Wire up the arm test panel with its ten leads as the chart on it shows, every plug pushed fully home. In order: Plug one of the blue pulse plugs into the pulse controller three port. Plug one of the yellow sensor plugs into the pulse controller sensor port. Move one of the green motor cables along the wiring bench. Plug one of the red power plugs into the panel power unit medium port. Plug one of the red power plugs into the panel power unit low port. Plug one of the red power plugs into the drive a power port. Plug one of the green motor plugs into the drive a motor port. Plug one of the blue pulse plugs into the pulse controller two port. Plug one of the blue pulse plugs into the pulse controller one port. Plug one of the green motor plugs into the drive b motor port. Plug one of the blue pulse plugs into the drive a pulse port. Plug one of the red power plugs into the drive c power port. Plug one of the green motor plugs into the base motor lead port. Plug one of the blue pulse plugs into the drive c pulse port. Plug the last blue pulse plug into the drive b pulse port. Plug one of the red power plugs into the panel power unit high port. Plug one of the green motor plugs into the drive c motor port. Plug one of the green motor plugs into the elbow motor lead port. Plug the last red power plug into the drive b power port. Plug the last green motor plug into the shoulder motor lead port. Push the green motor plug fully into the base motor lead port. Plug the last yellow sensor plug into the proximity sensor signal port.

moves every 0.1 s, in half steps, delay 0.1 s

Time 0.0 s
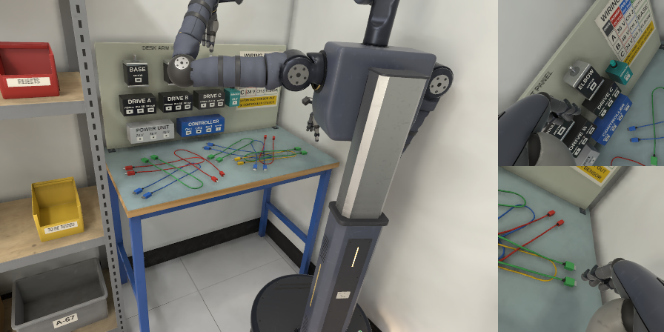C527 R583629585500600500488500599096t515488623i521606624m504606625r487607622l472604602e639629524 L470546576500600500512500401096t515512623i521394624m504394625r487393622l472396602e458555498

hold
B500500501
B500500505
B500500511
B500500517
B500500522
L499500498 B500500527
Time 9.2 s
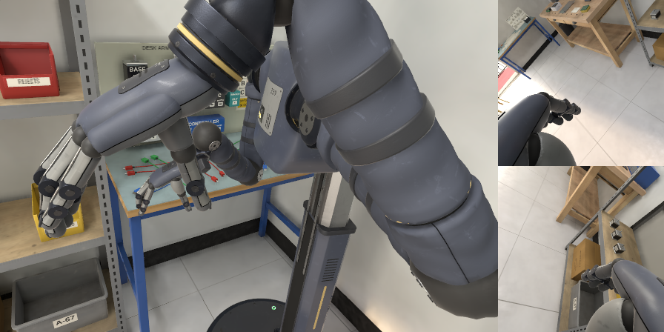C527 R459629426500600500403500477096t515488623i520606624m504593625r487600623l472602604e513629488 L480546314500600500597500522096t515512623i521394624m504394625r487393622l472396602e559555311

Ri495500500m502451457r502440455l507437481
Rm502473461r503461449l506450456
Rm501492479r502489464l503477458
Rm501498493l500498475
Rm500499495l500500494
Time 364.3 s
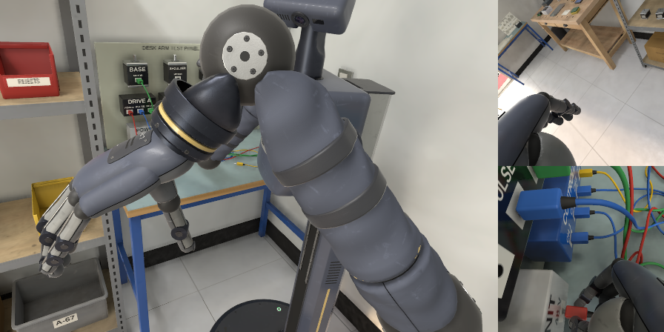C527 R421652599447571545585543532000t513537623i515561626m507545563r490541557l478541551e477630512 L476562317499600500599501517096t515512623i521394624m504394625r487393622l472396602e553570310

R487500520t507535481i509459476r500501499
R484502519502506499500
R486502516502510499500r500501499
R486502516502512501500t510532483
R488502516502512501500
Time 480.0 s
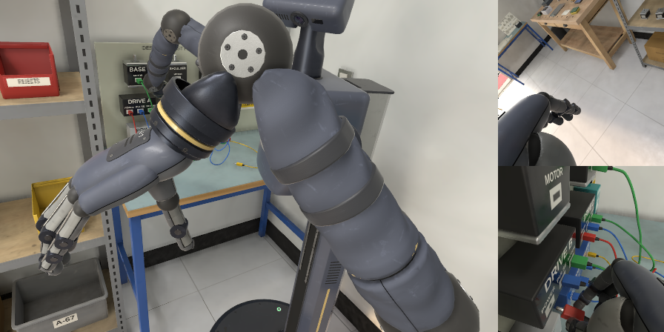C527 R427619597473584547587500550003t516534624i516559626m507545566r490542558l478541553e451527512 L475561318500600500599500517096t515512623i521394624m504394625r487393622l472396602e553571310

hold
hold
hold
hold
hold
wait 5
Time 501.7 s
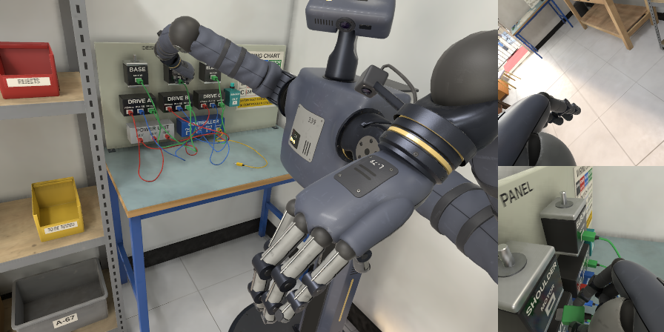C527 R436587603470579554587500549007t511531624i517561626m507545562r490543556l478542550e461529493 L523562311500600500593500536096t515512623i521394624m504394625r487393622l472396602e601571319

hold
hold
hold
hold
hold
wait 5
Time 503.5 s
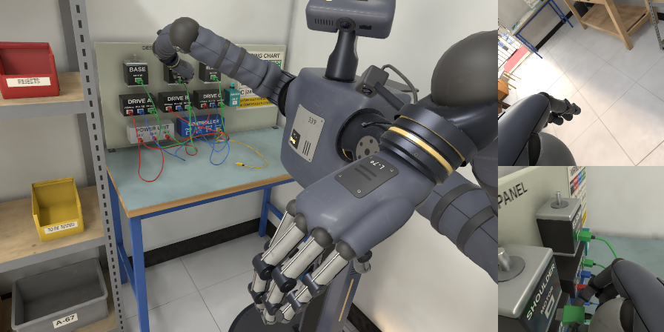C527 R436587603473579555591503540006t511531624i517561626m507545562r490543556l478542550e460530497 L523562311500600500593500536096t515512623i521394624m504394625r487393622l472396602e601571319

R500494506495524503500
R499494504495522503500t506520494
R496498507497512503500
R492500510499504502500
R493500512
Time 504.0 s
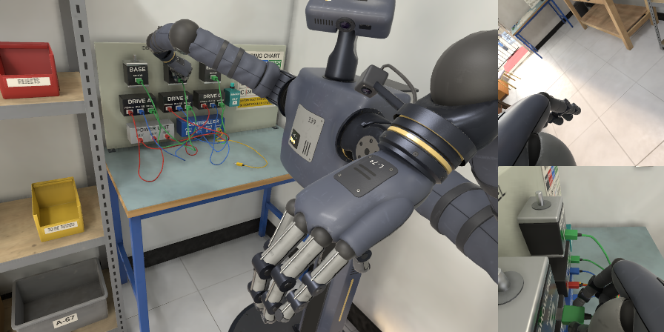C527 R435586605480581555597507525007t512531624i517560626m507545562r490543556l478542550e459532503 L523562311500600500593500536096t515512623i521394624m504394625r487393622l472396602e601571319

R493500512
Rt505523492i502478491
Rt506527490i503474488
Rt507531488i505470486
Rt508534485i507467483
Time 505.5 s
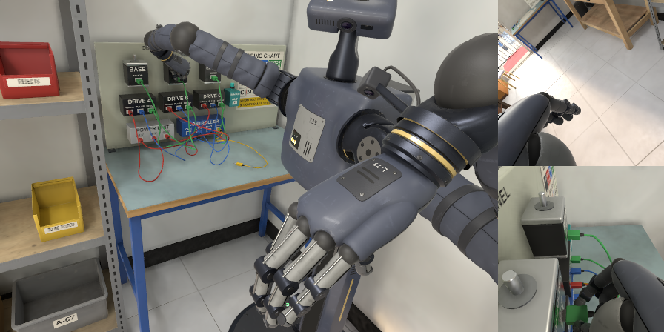C527 R434585607482581555598508521003t507536622i516563626m507545562r490543556l478542550e458534508 L524562310499600500593500536096t515512623i521394624m504394625r487393622l472396602e601571319

R486506516502508499500t515534483
R486508516500510500500
R486508516501512502500
R489506513501508502500
Rt516533484
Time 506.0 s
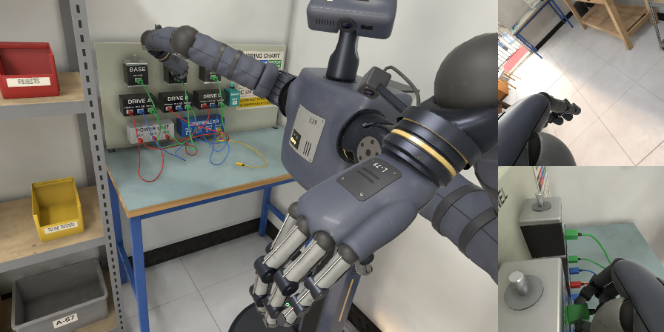C527 R432585608487581557599508511002t506537622i516564626m507545562r490543556l478542550e457538512 L523562311499600500593500536096t515512623i521394624m504394625r487393622l472396602e601571319

R491506513502500499500
hold
hold
R497506505t509517494i503475491
R501506498t500499500i500499500
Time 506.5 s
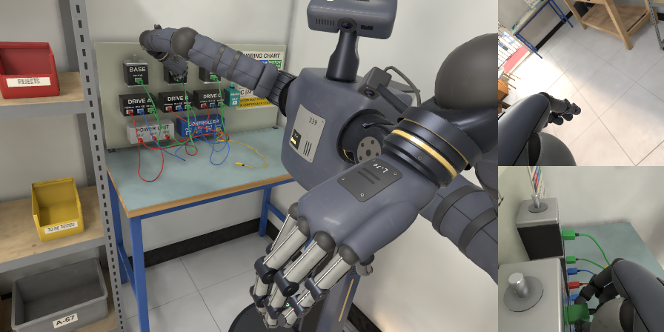C527 R433585608488581558599507510002t506537622i516564626m507545562r490543556l478542550e457538512 L524562310499600500593500536096t515512623i521394624m504394625r487393622l472396602e601571319

R501506498t500499500i500502500
R501504496498498501500t500499500i501503500
R503496489498490501500t500498500i500504500
R510486483500482500500t503491500i500507499m500499503r500499502l500499501
R516478475500474500500t506489501i500507499m500499506r500497504l501498505
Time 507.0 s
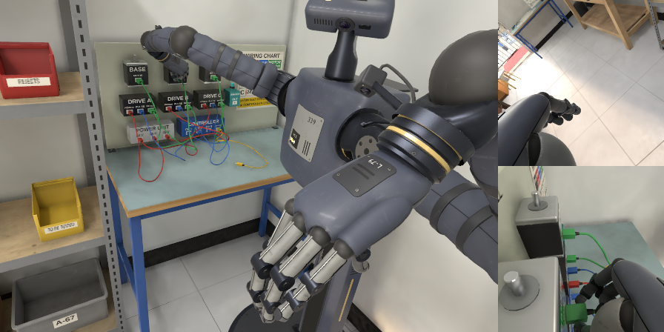C527 R433585607485581556598508516009t506533622i516568626m507545562r490543556l478542550e458534506 L523562311500600500593500536096t515512623i521394624m504394625r487393622l472396602e601571319

R521474470500468500500t507491501i499504499r500499505l500499504
R521474470500464500500t505496502i499499500m500500506r500499503l501498504
R522476474500464500500t503499501m500500506r500501504l500499504
R519480478500470500500t502500501l501499504
R514486484502478499500t502500500m500499503r500501503l500500503
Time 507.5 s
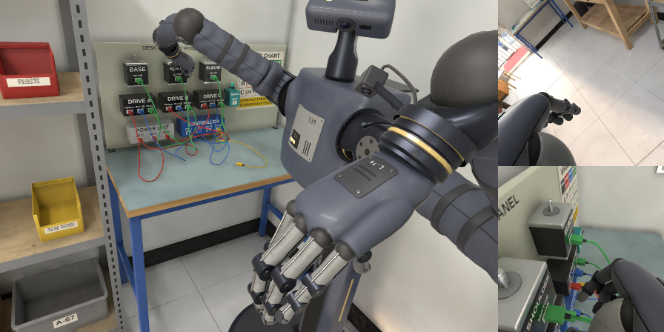C527 R438579599468581549589508545020t513523624i515572625m507544572r490541562l478539557e466520492 L523562311500600500593500536096t515512623i521394624m504394625r487393622l472396602e601571319

R508492492502488499500r500500502
Rl500500501
Rr500499501
Rr500499501
hold
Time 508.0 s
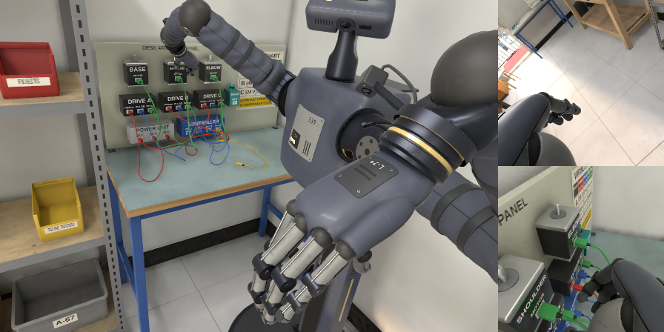C527 R439577597464581547585507552019t515523624i515571625m507543574r490541565l478539559e467518490 L523562311500600500593500536096t515512623i521394624m504394625r487393622l472396602e601571319

Rm499501501r500499501
R502500499
hold
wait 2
Re503490505 L500498500
Re502486506 L500492500e500492500
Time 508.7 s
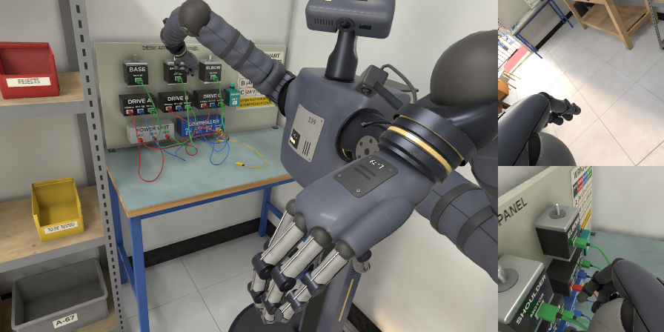C527 R439577597464581547585507552019t515523624i515571625m506544574r490540566l478539559e468517490 L523562311500600500593500536096t515512623i521394624m504394625r487393622l472396602e601570319

Re495488503 L500484500e500484500
R502502501e490488503 L500476500e500476500
Re490484503 L500470500e500470500
Re488482503 L501464502e500466500
Re488482503 L501462502e500464500
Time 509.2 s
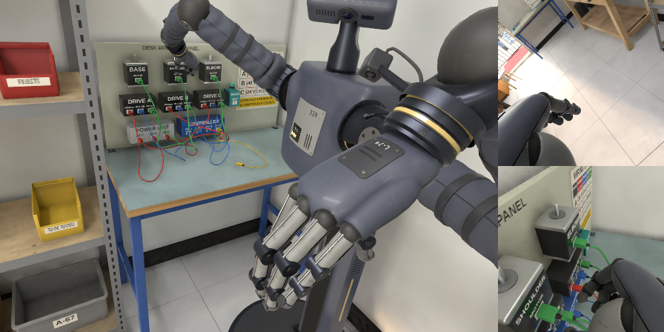C527 R440577597464581547585507552019t515523624i515571625m506544574r490540566l478539559e466513491 L523555311500600500593500536096t515512623i521394624m504394625r487393622l472396602e601563319

Re488480503 L500462500e500464500
R500500500e488482503 L500464500e500464500
Re490484503 L500468500e500468500
Re493488504 L500476500e500476500
R500498500e495490503 L500482500e500482500
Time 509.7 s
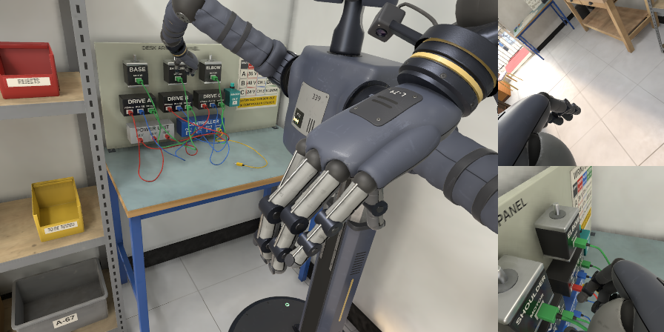C527 R440578597464581547585507552019t515523624i515571625m506544574r490540566l478539559e463509492 L523546311500600500593500536096t515512623i521394624m504394625r487393622l472396602e601555319

Re496494501 L500488500
hold
hold
hold
hold
R486498479
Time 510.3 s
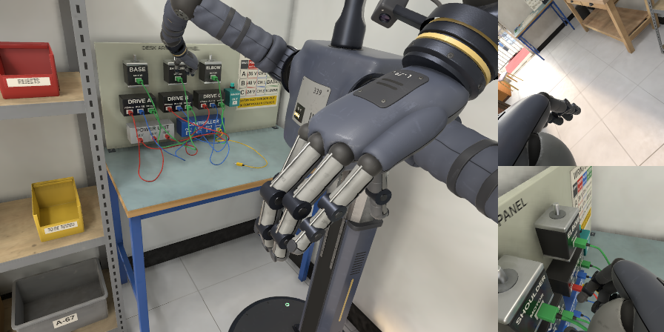C527 R440577597464581547585507552019t515523624i515571625m506544574r490540566l478539559e463508492 L523544311500600500593500536096t515512623i521394624m504394625r487393622l472396602e601553319

R470496454501500498500
R452496436505500497500
R442498426505500497500
R428504428505500497500
R417508437505500497500
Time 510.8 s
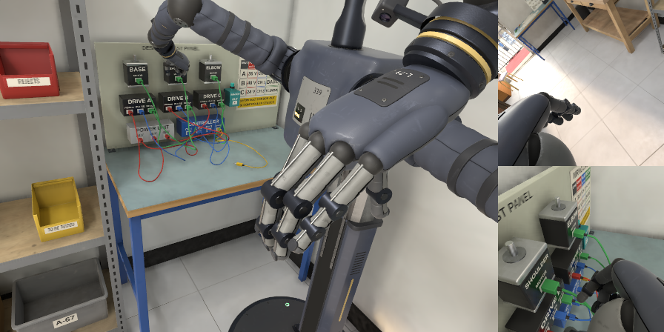C527 R428577583466580550585504552019t515523624i515571625m506544574r490540566l478539559e462515479 L523544311500600500593500536096t515512623i521394624m504394625r487393622l472396602e601553319

R415512450503500497500
R416512464503500497500
R430512485 L501500502
R449510501
R473506507
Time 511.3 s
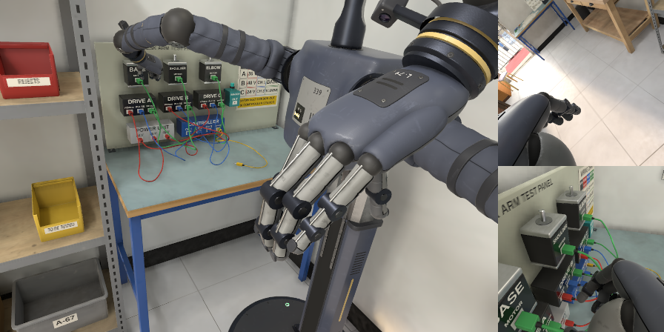C527 R408580573468579553586500552019t515523624i515571625m506544574r490540566l478539559e458526481 L523544311500600500593500536096t515512623i521394624m504394625r487393622l472396602e601553319

hold
hold
hold
hold
hold
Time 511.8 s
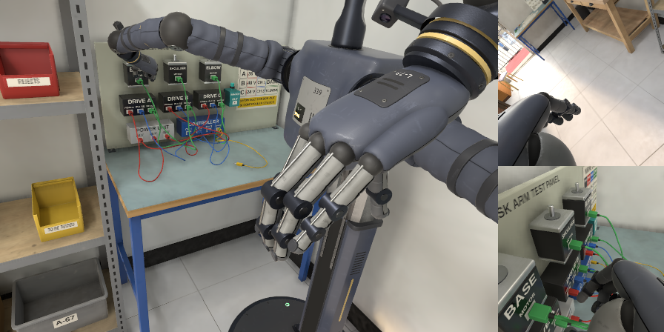C527 R405580573468579552585500552019t515523624i515571625m506544574r490540566l478539559e457527482 L523544311499600500593500536096t515512623i521394624m504394625r487393622l472396602e601553319

R499500502
R499500502
hold
hold
R488508516500502500500
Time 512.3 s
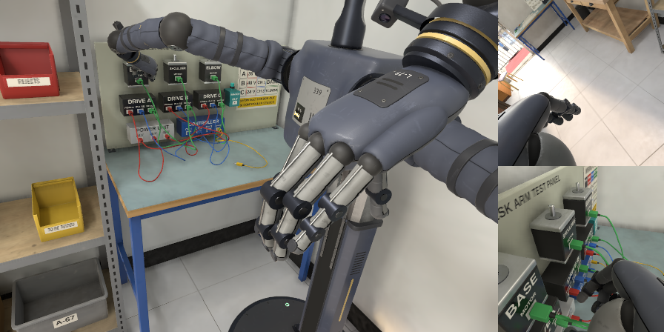C527 R405580574468579552585500552019t515523624i515571625m506544574r490540566l478539559e457527482 L523544311500600500593500536096t515512623i521394624m504394625r487393622l472396602e601553319

R477518533500504500500
R474524542500506500500
R474522542500504500500
R478516535500504500500
R486510524
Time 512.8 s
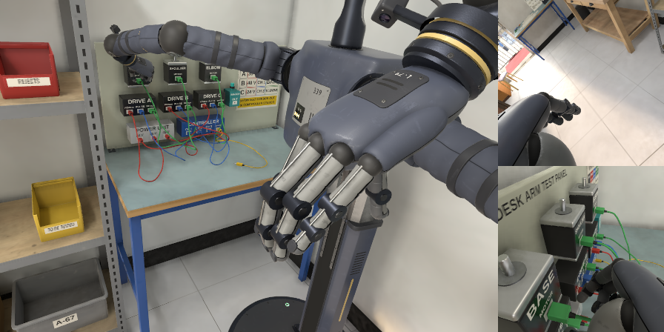C527 R399585582470579554587500549019t515523624i515571625m506544574r490540566l478539559e453535496 L523544311500600500593500536096t515512623i521394624m504394625r487393622l472396602e601553319

R495504512
hold
hold
hold
R499504502t500504500i500495500
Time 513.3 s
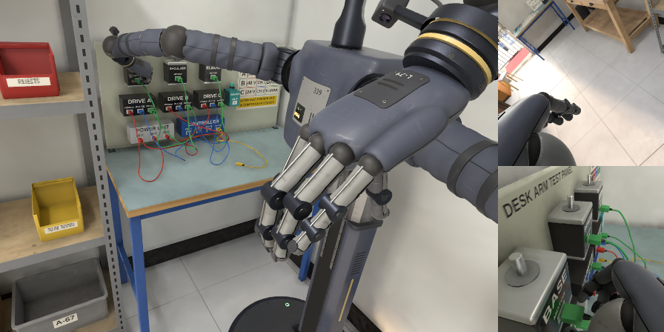C527 R398586584470579554588500548019t515523624i515571625m506544574r490540566l478539559e453536499 L523544311500600500593500536096t515512623i521394624m504394625r487393622l472396602e601553319

R497506505t500505500
Ri500494500
Rt500504500i500494500
Rt500504500i500494500
Rt500504500i500494500
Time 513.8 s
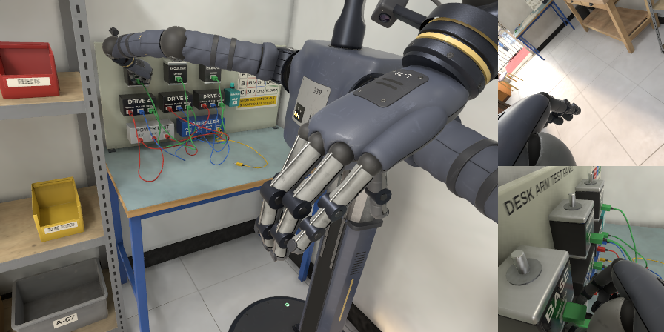C527 R398587585471579554588500548010t515529624i515565626m506544574r490540566l478539559e453537500 L523544311500600500593500536096t515512623i521394624m504394625r487393622l472396602e601553319

Rt500504500i500499499
Rt500506498i501490497m500500499
Rt502522492i504476490m500500497r500500497l501501498
Rt504535483i507463481
Rt505538481i508461478m500500497r500500497l501500497
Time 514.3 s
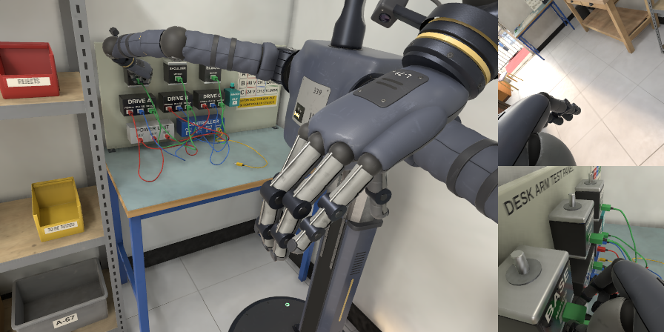C527 R398587585470579554588500548006t515532624i515561625m506544572r490540564l479540558e453537500 L523544311500600500593500536096t515512623i521394624m504394625r487393622l472396602e601553319

Rm500500497r500500497l500500498
Ri508461478m500500497r500500497l500500498
Rm500500497r500500497l500500498
Rm500500497r500500497l501501498
hold
Rm500500497r500501497l500501498
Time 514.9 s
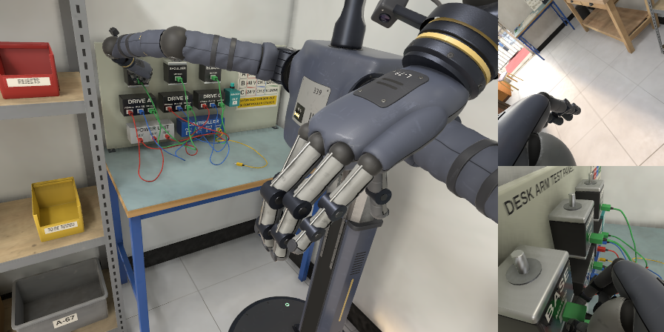C527 R398587585470579554588500548005t515533624i516562625m506545566r490540558l479541553e453537500 L523544311500600500593500536096t515512623i521394624m504394625r487393622l472396602e601553319

hold
Rm500500497l500500498
hold
R500498500500502500500m500501497r499501499l500501499
R497498503500504500500
R496498507500504500500
R494498508501504502500r500502499
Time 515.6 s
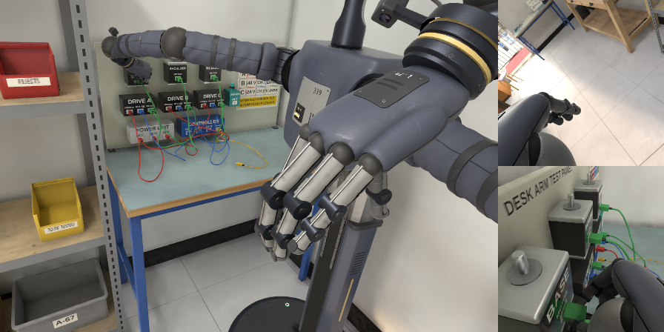C527 R397587585472579554589500546006t514533624i515562625m506546562r490542556l478542551e453538502 L523544311500600500593500536096t515512623i521394624m504394625r487393622l472396602e601553319

R492500510501504502500
R491502513
R489502513502504499500
R487502512502508499500
R487502512500510500500
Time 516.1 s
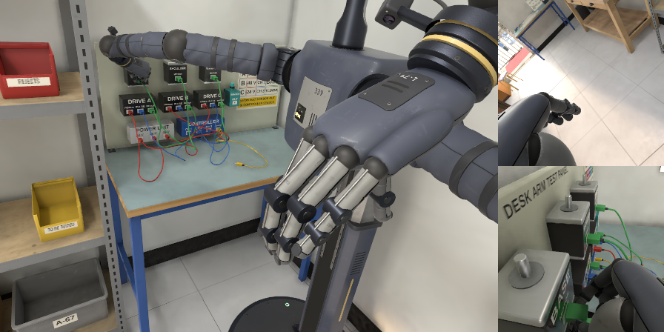C527 R397586586475579556591500541005t511535623i515564626m506546562r490543556l478542551e453541508 L524544310499600500593500536096t515512623i521394624m504394625r487393622l472396602e601553319

R487502514501512502500t510534483i509458477
R491502513501508502500
Rt509534482i509458477
hold
hold
R497504503t505518493i504477492
